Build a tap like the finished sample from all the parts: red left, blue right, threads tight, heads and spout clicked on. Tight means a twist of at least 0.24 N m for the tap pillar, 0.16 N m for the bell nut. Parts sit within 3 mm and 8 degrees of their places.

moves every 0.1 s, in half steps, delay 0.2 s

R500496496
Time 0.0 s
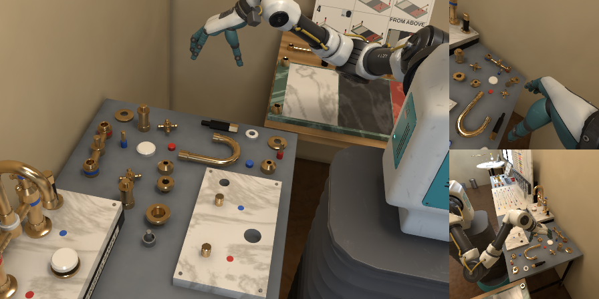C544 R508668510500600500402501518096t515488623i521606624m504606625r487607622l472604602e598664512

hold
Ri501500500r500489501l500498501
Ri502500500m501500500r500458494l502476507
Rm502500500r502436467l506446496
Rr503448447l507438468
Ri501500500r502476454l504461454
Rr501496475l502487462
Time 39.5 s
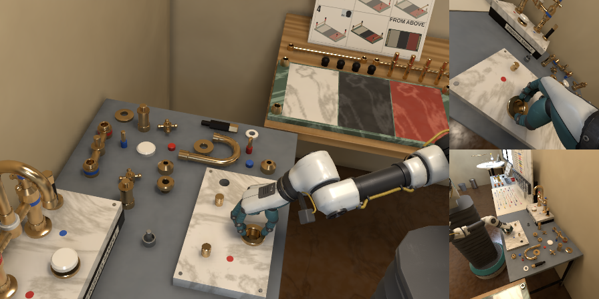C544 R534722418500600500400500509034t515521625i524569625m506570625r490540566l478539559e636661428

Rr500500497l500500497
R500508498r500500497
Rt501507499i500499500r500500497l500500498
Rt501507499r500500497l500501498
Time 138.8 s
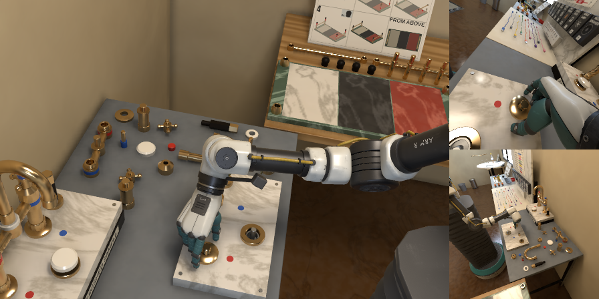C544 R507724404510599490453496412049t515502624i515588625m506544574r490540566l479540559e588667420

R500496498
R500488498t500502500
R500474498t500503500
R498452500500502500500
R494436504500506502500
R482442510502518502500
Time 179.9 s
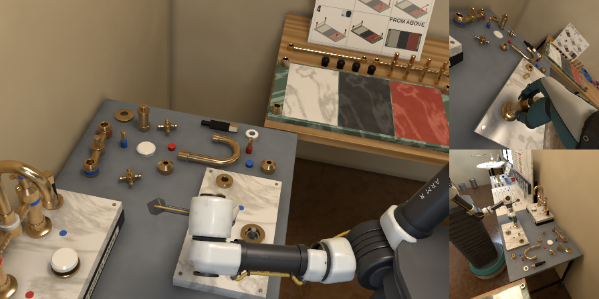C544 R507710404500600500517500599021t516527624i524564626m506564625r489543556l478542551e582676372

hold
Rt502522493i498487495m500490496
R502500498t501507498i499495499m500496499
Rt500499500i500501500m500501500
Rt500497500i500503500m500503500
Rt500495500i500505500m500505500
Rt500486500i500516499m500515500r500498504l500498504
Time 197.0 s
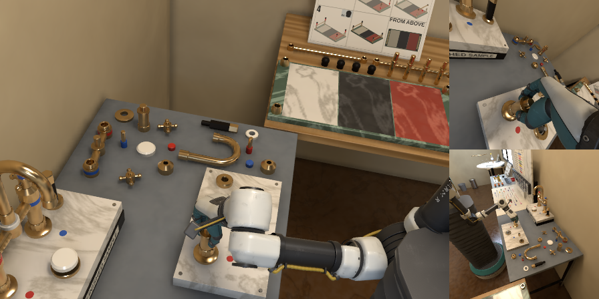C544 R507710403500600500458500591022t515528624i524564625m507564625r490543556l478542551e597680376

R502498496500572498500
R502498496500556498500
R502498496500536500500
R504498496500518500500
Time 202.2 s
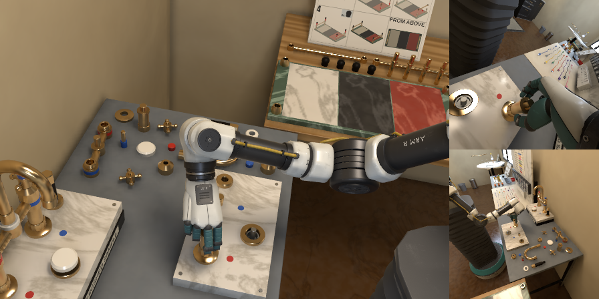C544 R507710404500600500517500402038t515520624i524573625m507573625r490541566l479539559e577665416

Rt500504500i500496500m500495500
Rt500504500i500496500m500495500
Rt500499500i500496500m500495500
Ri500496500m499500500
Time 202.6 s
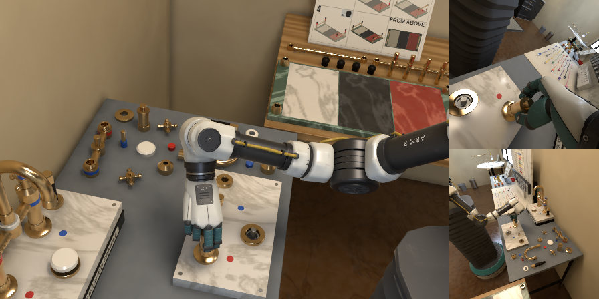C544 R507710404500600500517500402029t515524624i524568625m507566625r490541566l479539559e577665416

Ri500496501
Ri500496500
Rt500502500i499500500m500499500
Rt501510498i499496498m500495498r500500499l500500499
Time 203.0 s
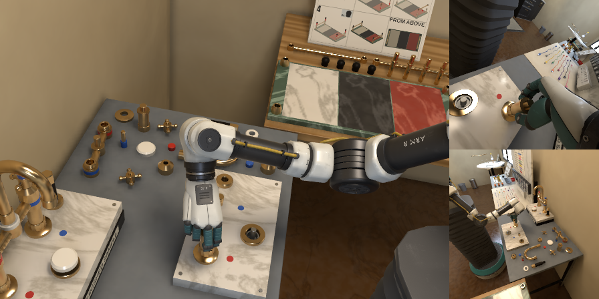C544 R507710404500600500517500402027t515523624i524564626m506565626r490541566l479539559e577665416

Rt501515497i499494498m500493498r500500497l501500497
R502498498500504500500t501515496i499493497m500493497
R502498498500510500500t502516496i499492497m500492497r500500497
R502500498500518500500t502519495i498490497m500491496r500500497l500500497
R502500498500528500500i498491497
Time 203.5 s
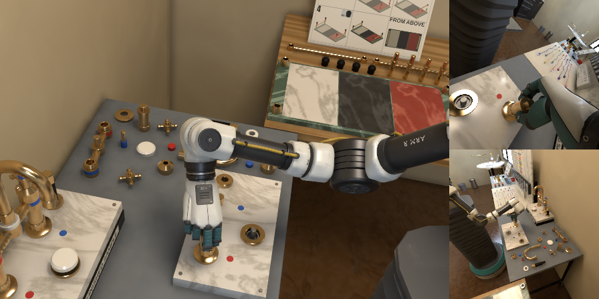C544 R507710404500600500516500401023t514526624i524563625m506564625r490541563l479539557e578665417

R502500498500542500500t503520494i498490497m499490496r500500497
R502500498500560500500t503523493i498489497m499489496r500500497l500501498
R502500500500572500500t504526492i498488496m499488495
R502500500500578500500t504527491i498487496m500487495r500501498l500501498
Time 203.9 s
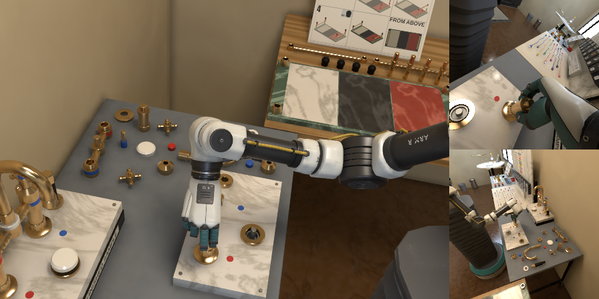C544 R508711404500600500493500400022t514526624i523562625m506564625r490540560l479539554e582665420

R502500500500578500500i498487495
R502500498500578500500r499501498l500501499
R502500498500578500500
R502500498500578500500
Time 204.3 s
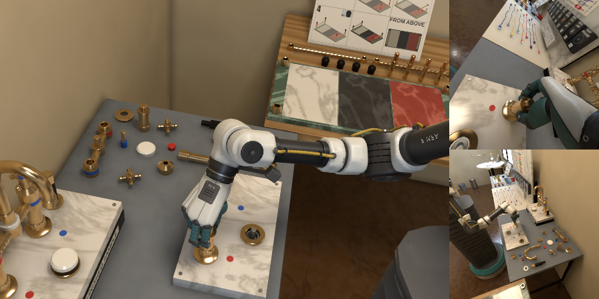C544 R507711404501600500445500417022t514527624i523563625m506564625r490541557l479540552e596666426

R504500500502578500500r500502499l500501499
R504500500502578500500
R502500500502578500500
R504498500502578500500
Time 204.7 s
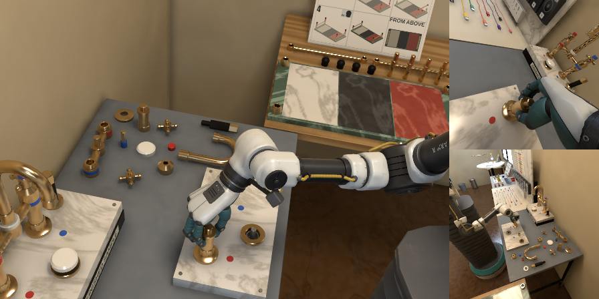C544 R507711403501600500413500450022t514527624i524563625m506564625r490542556l478541551e606670422

R504500500502580500500
R504500500502578498500
R504500498500578498500
R504500498502578498500
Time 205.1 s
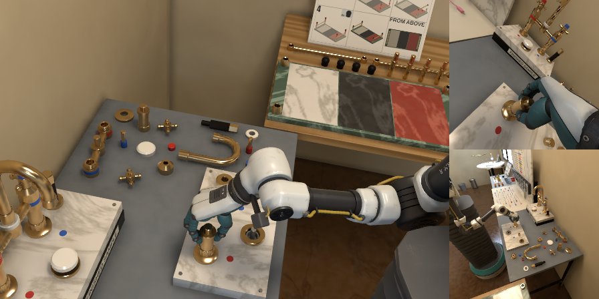C544 R507711403500600499400500507022t515527624i524564625m506564625r490543556l478542551e610677406

R504498498502580498500
R504498498502580498500t502524491i498485495m499485493
R504498498500578498500
R504498498500578500500
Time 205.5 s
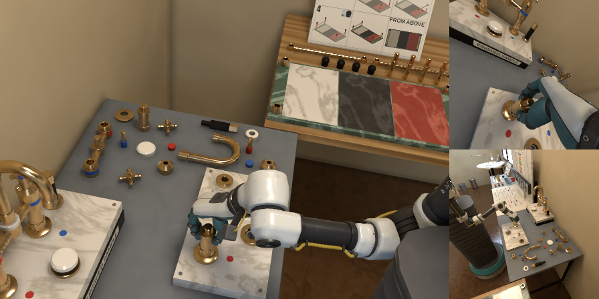C544 R507711403500600499418500557022t515527624i524564625m506564625r490543556l478542551e606681387

R504498498502580498500
R504498498502580498500
R504498498500578498500
R504498496500578498500
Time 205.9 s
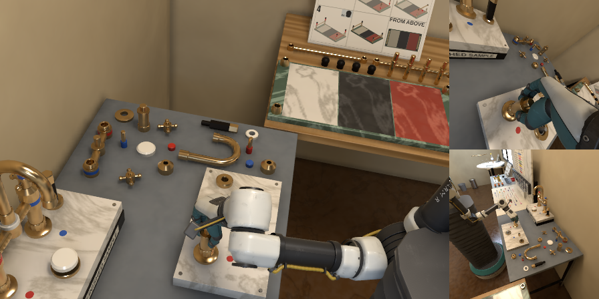C544 R507711403500600499458500591021t515527624i524563625m505564625r490543556l478542551e597680376

R504498496500570498500
R504498496500556498500
R504498496500536500500
hold
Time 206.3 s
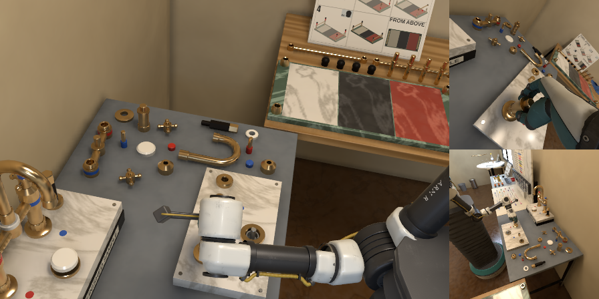C544 R506711404500600499501501600021t515527624i524563625m505564625r490543556l478542551e586677372

hold
hold
R504498496500500498500
hold
hold
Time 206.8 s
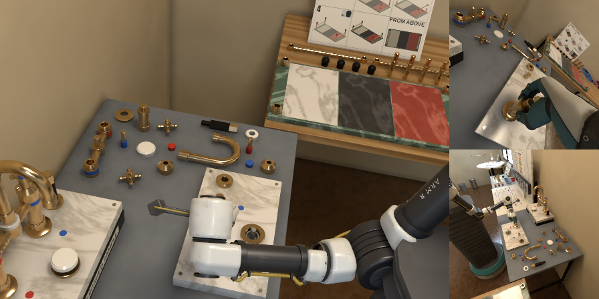C544 R506711404499600500517500599021t515527624i524563625m505564625r490543556l478542551e582676372

Rt501519495i498489497m500490496
Rt500506499i499496499m500496499
R502498494t500499500i500501500m500501500
Rt500497500i500503500m500503500
Rt500495500i500505500m500505500
Rt500487500i500514500m500513500r500498504l500498504
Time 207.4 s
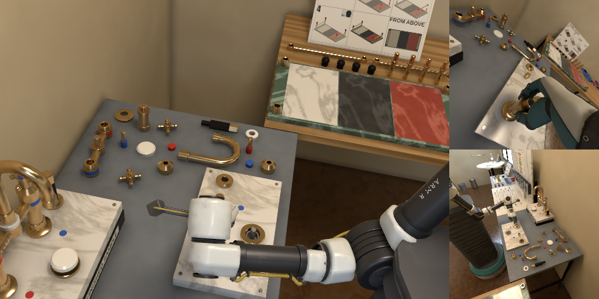C544 R506711404500600500517500598025t515526624i525565625m505566625r490543556l478542551e581676372

Rt500490500i500515499m501513499r500499503l500499503
Rt500494501i499510500m501508500r500498507l501498506
Rt500499500i499502500r500500504
Rr500499503l500500503
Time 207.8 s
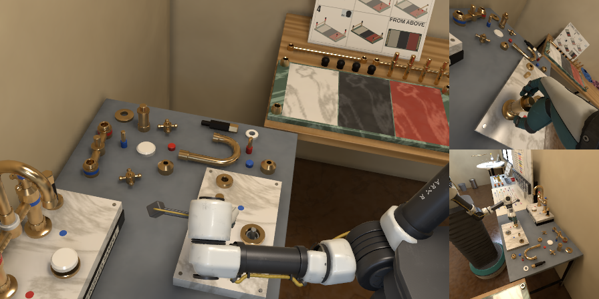C544 R507711403500600500517500599049t515515624i525579625m506578625r490542559l478540554e581676372

Ri500498500r500500502l500500502
R502494500500490500500i500499500r500500502l500500502
R502494500500476500500r500500502l501499502
R502496498500460500500r500500502
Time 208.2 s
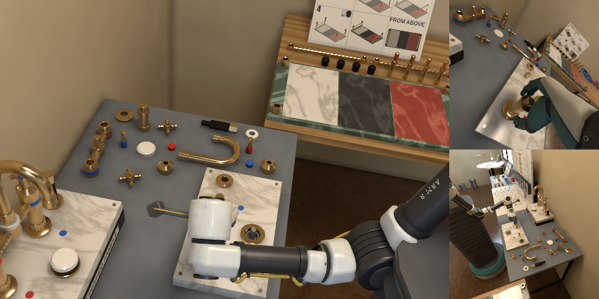C544 R507711403500600500517500599049t515515624i524579625m506579625r490541563l478540557e581676372

R502498498500448502500
R502498498500426502500r500499501
R502498498500406500500
R504498498500394500500
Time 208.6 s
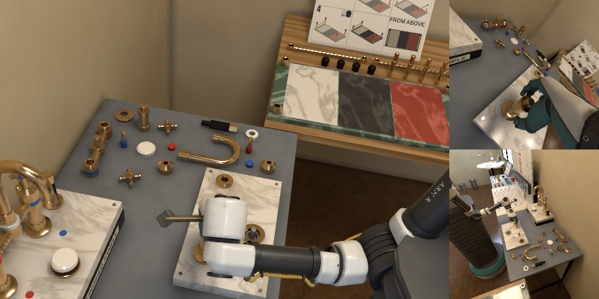C544 R507711403500600499493501600049t515515624i524578625m506579625r490541565l479539559e587678372

R504498500500390502500
R502498500500390502500
R500496498500390502500
R498496498500390500500
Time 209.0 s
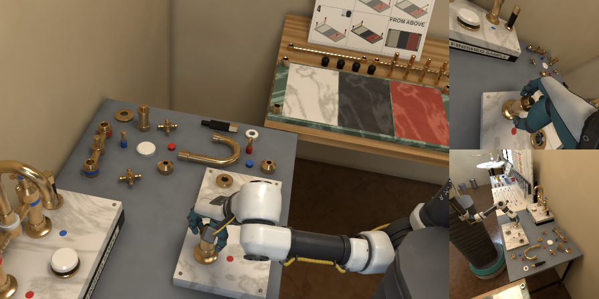C544 R507711403501600500425501566049t515515624i524578625m506579625r490540566l479539559e602681380

R498496498498388500500
R500496498498388500500
R502496498498392500500
R500496498498390500500
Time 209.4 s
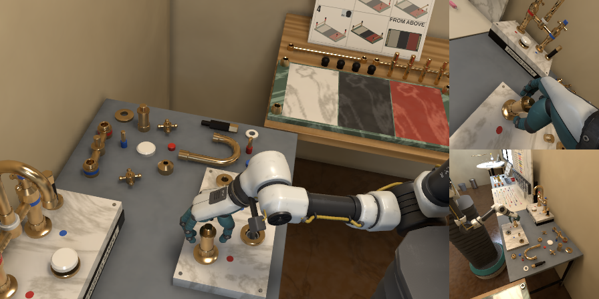C544 R507711403501600501400501497049t515515624i524578625m506579625r490540566l479539559e609678402

R500496498498390500500
R498496498498392500500
R498496500498392498500
R498496500498390498500
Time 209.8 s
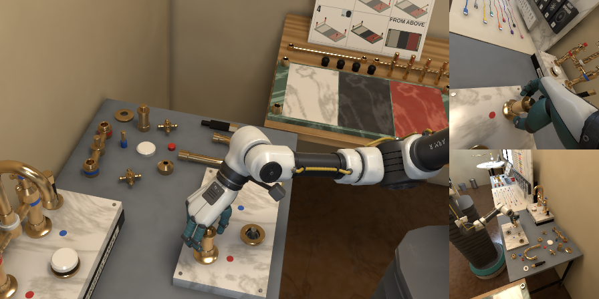C544 R508711404500600502429501429049t515515624i524578625m506579625r490540566l479539559e603669424

R500496498498392498500
R500496496498410498500
R502494498498434498500
R502494498498462498500
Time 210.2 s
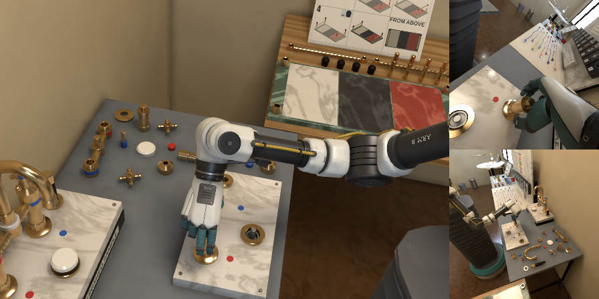C544 R507711404499600501486501401049t515515624i524578625m506579625r490540566l479539559e586666422

R502494500500484498500
hold
hold
hold
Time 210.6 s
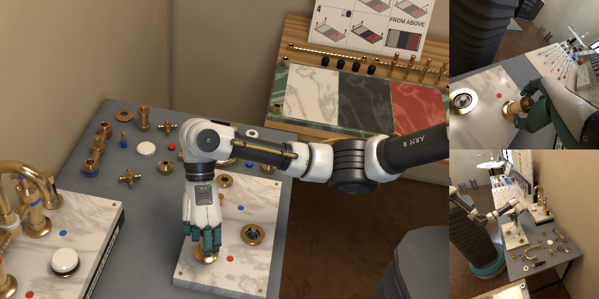C544 R507711404500600500518500402049t515515624i524578625m506579625r490540566l479539559e577665416

Rt500505500i500495500m500495500
hold
Ri500495500m500495500
Rt500504500i500495500m500495500
Ri500495500m500495500
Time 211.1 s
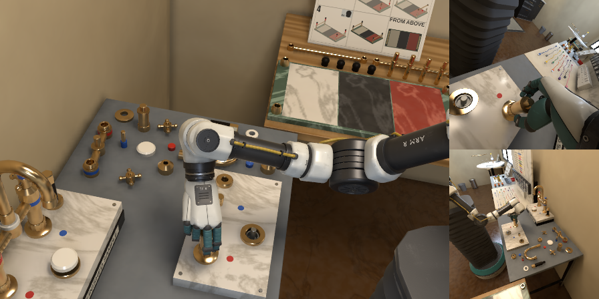C544 R507711404500600500518500402040t515519624i524574625m506574625r490540566l479539559e577665416

Rt500503500i500495500m500495500
Rt500503500i500495500m500495500
Rt500503500i500495500m500495500
Rt499503500i500495500m500495500
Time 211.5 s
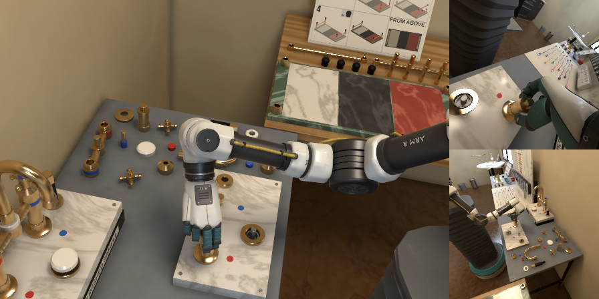C544 R507711404500600500518500402031t516522624i524568625m506569625r490540566l479539559e577665416

Rt499503500i500495500m500495500
R502498498t500504501i500499500m500500499
Rt501509498i499495498m500495498r500500499l500500499
Rt502520495i498490497m500491496r500500497l500500498
Rt503528490i498485495m499486494l501500497
Rr500500497
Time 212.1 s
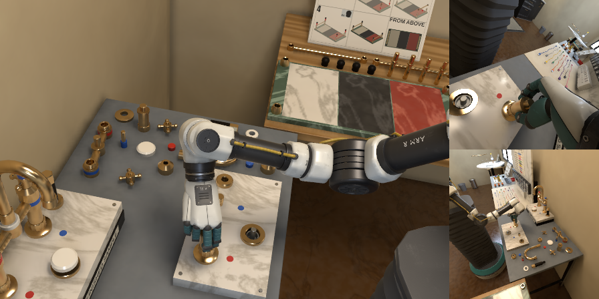C544 R507711404500600500518500402025t515525625i524564626m506565625r490540566l479539559e577665416

Rt503528490i497484495m499485494r500500497l501501497
hold
Rr500500497l500500498
Rr500500497l500500498
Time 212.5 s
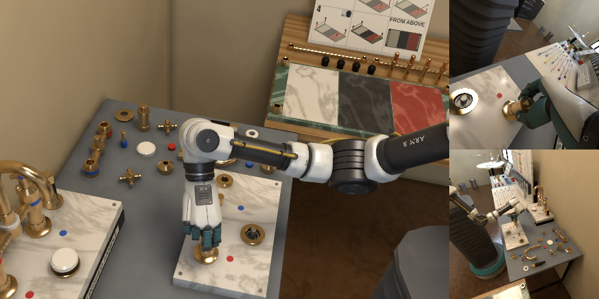C544 R507711404500600500518500402022t515527624i524563625m506564625r490540562l480539556e577665416

hold
R502498498500506500500
R502498498500512500500r500501498l500501498
hold
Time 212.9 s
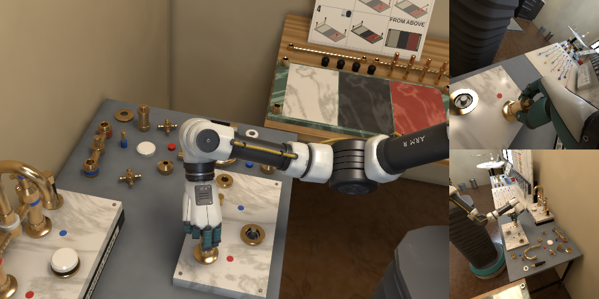C544 R507711404500600500518500402022t515527624i523563626m506563625r490540559l479540553e577665416

hold
hold
R502498498500516500500r499501499l500501499
R502498500500534500500
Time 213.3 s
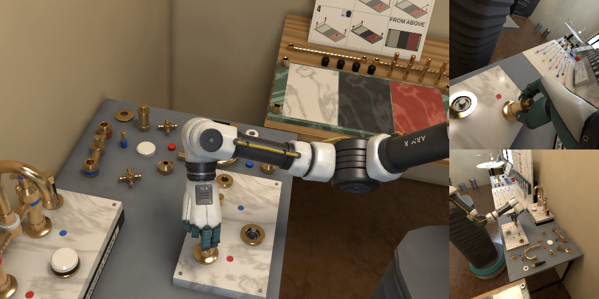C544 R507711404500600500512500401022t515527624i523563626m506563625r490541557l479540551e578665417

R502498500502558500500
R502496500502574500500m500486495r500502499
R502496500500582502500
R504498500500580502500
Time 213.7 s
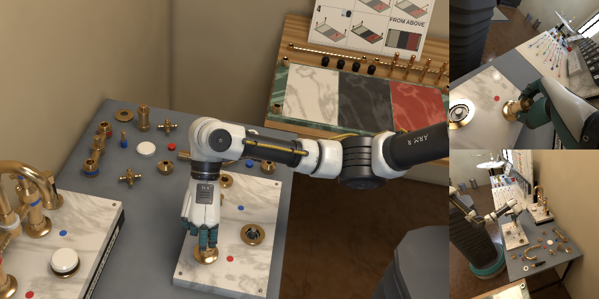C544 R507711404501600500492500400022t515527624i523563626m506563625r490541556l478541551e584665421

R504498498500568502500
R504498498500552500500
R504498498500530500500
hold
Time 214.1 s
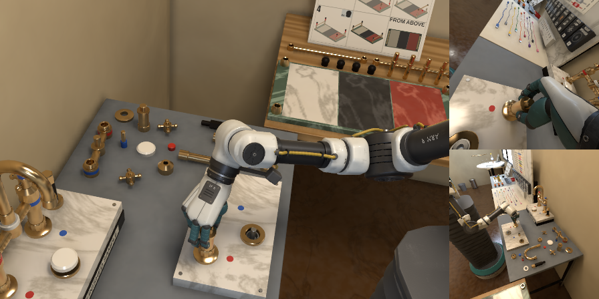C544 R507711404500600500443500418022t514527624i523563626m506564626r490543555l478541550e598666426

hold
hold
R504498498502516498500
R504498498502534498500
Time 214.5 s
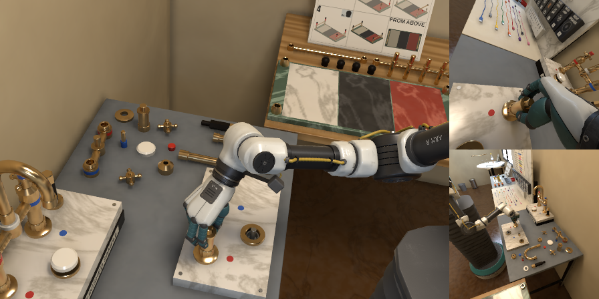C544 R507711404500600499433499426022t514527624i523563626m506564626r490543555l478541550e601667426

R504498498502556500500
R504498500500572500500
R504500500500582500500t506528490m500485493
R504500500502580498500
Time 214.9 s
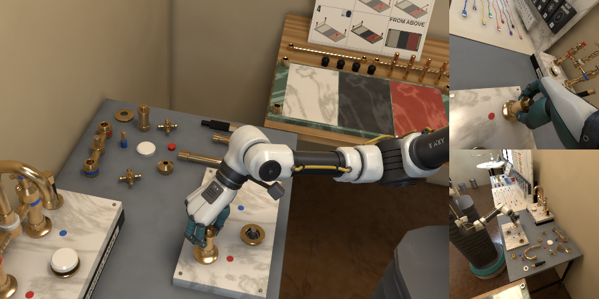C544 R507711403500600500419500441022t514527624i523563626m506564626r490543555l478541550e605669424

R504498498502568498500
R504498496502552498500
R506498496502530498500
hold
